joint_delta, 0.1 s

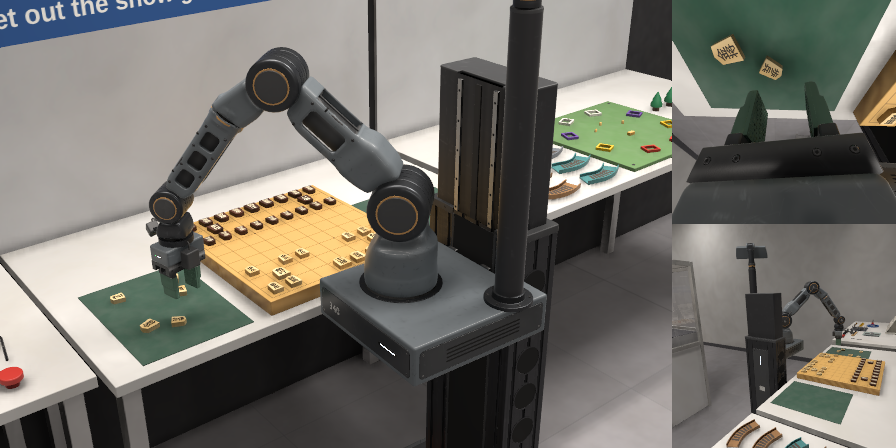R joints 45 38 106 0 36 29, 377 -316 84, 0 0 -100, -96 -28 0, 45. Torso joints 495. Base. Camera 946 1176 968, -48 -76 -44, -84 55 -3

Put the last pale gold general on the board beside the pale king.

R468572386500542507500
